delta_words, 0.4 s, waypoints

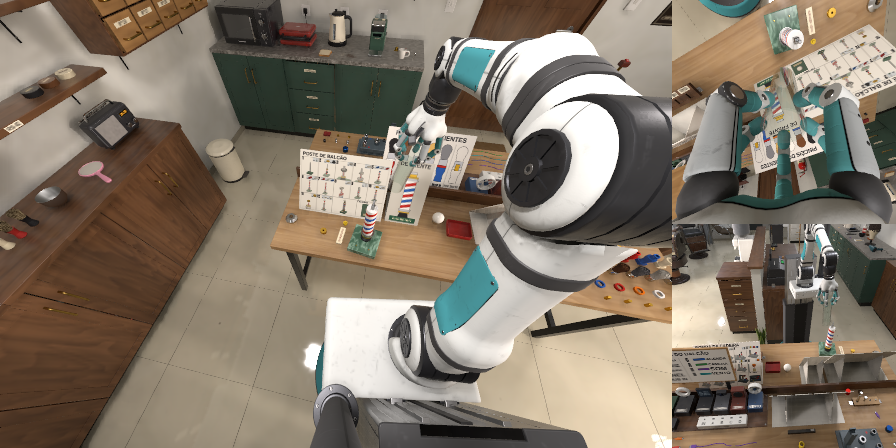R 225 449 537, -8 99 8, -1 -8 100, 45, tips 0 -31 145, 29 -10 145, 18 24 145, -18 25 145, -29 -10 145. Base. Camera 937, 0 84 54, 100 0 0

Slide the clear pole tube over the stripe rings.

R left 69 down 27 near 36 tipaway 1 cw 3 tipleft 1 close 15t500512495i481504491m491487493r509484492l517506492 B500500500
